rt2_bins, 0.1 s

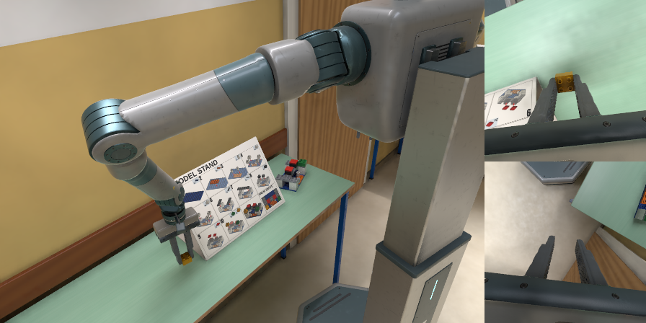R 365 -302 206, 0 0 -100, 83 56 0, 39. L 303 561 68, 0 0 -100, -5 100 0, 30. Base. Camera -449 701 853, 76 -39 -52, -49 -87 -8

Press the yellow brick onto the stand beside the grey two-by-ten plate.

0 128 128 128 128 128 128 178 126 109 134 129 128 132 255 128 128 128
